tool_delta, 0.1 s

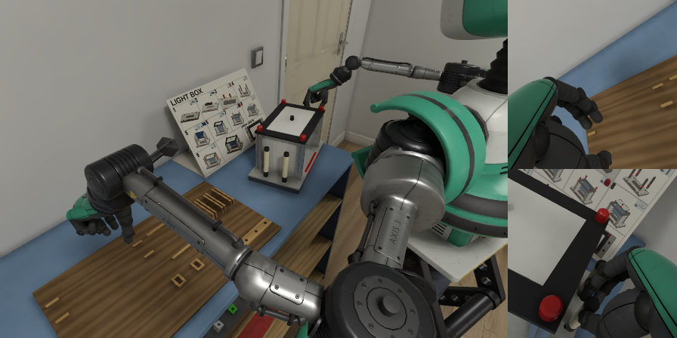R 233 519 1053, -11 97 -24, -92 -1 39, 8, tips 14 35 124, 23 57 124, 6 60 124, -10 43 56, -22 42 51. L -256 422 363, 0 100 1, 87 1 -50, 32, tips 15 -23 125, 24 -70 125, 7 -71 125, -10 -40 66, -21 -39 59. Base. Camera 1554, 0 60 80, 100 1 0

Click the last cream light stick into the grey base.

R502500501500500500492t502516495i499493497m500489495r500500500l500500500 L500500500500500500501t500500500i500500500r500500500l500500500 B500500500
